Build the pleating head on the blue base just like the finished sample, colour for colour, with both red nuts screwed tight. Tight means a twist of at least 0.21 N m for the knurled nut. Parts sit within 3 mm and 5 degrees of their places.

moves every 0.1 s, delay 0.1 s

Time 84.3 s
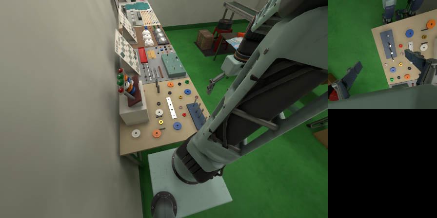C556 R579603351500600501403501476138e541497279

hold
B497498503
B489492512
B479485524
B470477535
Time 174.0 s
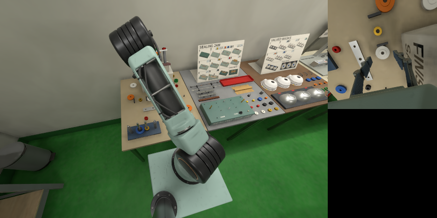C556 R476660394500600499476501597076e485535325

R499519500
R500515500
R501511500
R500508500
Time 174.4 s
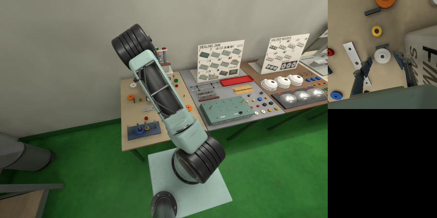C556 R476667394500600499476501597076e484540328

R500504499
hold
hold
hold
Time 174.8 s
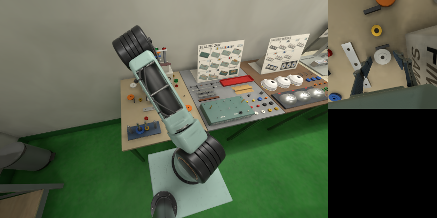C556 R476669394500600500476501597076e484541329

R500500500500500500470
hold
hold
hold
hold
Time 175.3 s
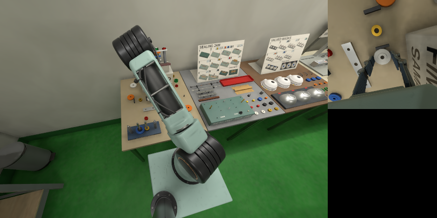C556 R476669394500600500476500597059e484541329

hold
R500499500
R500492499
R500483496
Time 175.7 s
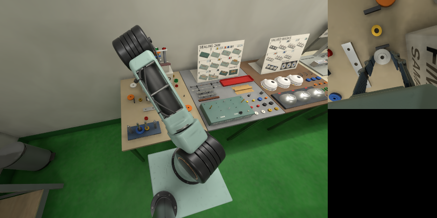C556 R476668394500600500476501597057e484541329

R500474484
R501471471
R501472460
R502475453
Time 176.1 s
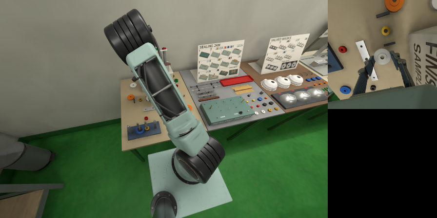C556 R476657385500600501476499597057e485531321

R502476449
R502477449
R502478450
R502478450
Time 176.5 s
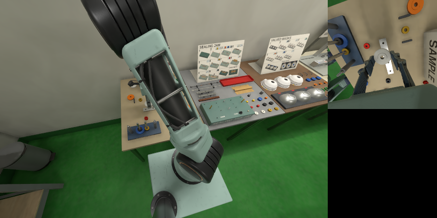C556 R477647363500600501476499597057e490516304

R502478450
R502478451
R501479453
R499483457
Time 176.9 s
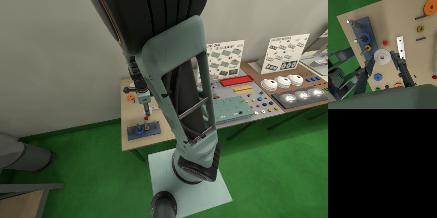C556 R478637341499600501476499597057e500504287

R495489463
R493495471
R494502482
R497507492
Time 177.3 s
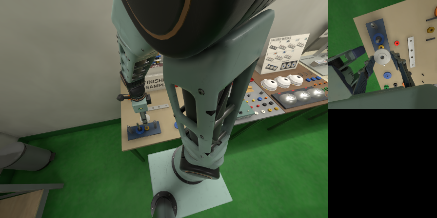C556 R476633326500600500476500597057e511499278

R499507498
hold
hold
hold
hold
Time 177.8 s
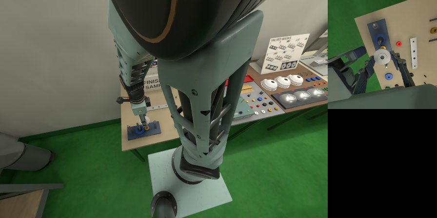C556 R476635325500600499476501597057e509499278

R500503501
R500506501
R500507501
R500506500
R500508500
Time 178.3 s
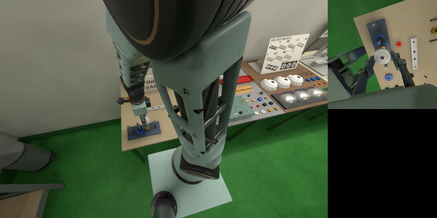C556 R476637325500600499476501597057e507500279

R500511500
R500519500e481507506
R500526500
R500530500
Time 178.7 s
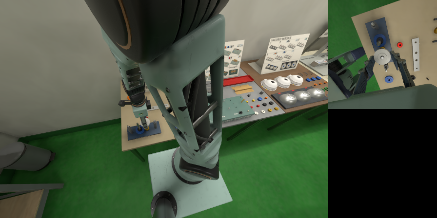C556 R475643325500600499476501597057e501502281

R500529500
R500525500
R500519500
R500513499
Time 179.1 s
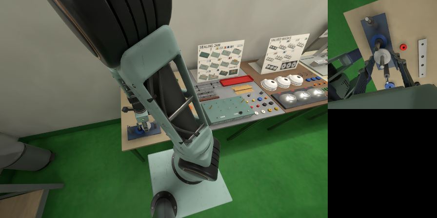C556 R476656325500600499476501597057e491508288

R500509499
R500504500
R500501500
hold
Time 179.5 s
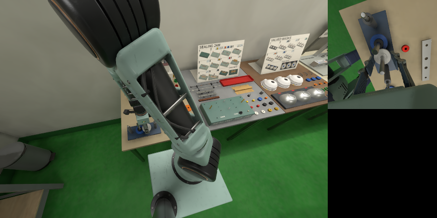C556 R476660325500600499476501597057e489510291

hold
R500500500500500500515
R500500500500500500513
hold
hold
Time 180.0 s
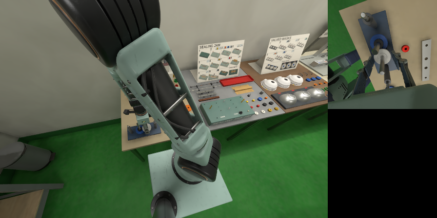C556 R476660325500600500476500597067e489510291

R500496500
R500488500
R501476501
R502464502
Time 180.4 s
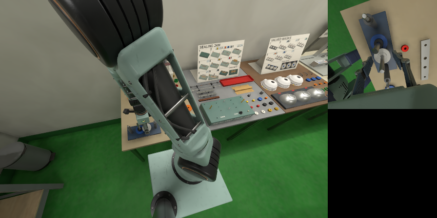C556 R476658325500600500476500597070e491509289

R507459507
R516461515
R525469523
R532479531
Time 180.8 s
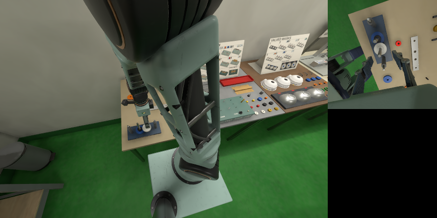C556 R479641329499600500476500597070e504501281

R537488536
R538495536
R538501536
R538509537
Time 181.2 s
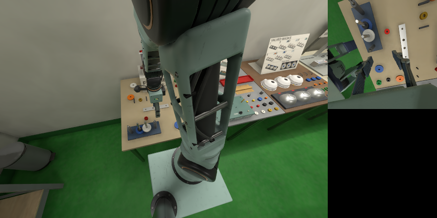C556 R495634344500600499476501597070e509501285

R536516534
R535522533
R534525532501500500500
R532526531
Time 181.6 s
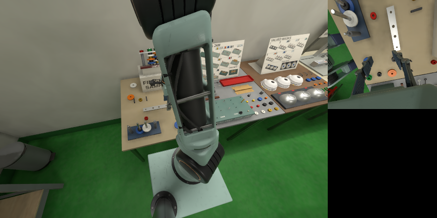C556 R511641359500600499476501597070e506506301

R529524527
R523521521
R516518515
R509514509
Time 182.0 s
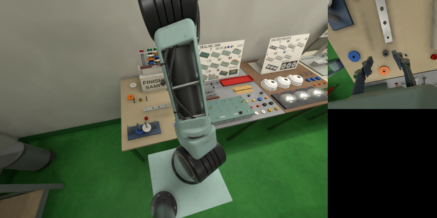C556 R524652371500600499476501597070e507515317

R503509503
hold
R500500500
hold
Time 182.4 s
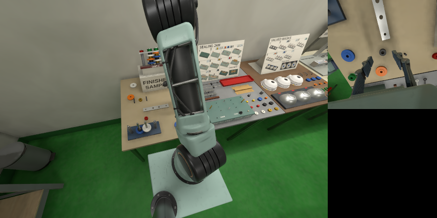C556 R526656374500600499476501597070e508518321

hold
R500506500500500500478
R501512500
R501517501
